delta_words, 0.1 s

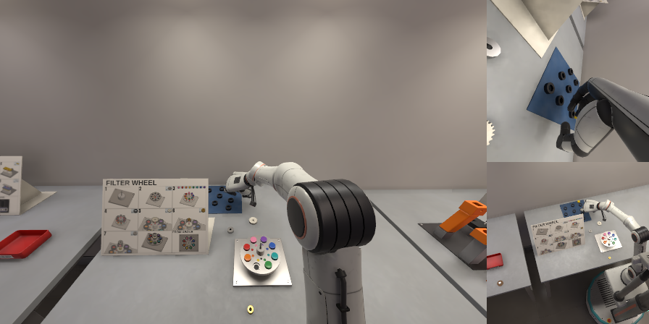R -19 585 712, 17 85 50, -96 2 29, 17, tips 25 40 155, 25 93 157, 9 62 105, -14 57 93, -30 55 85. Base. Camera 629, 0 47 88, 100 0 0

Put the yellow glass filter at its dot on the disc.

R left 19 down 6 away 50 tipaway 5 ccw 5 tipright 1 close 1t500500500i500500500m500500500r500500500l500500500 B500500500
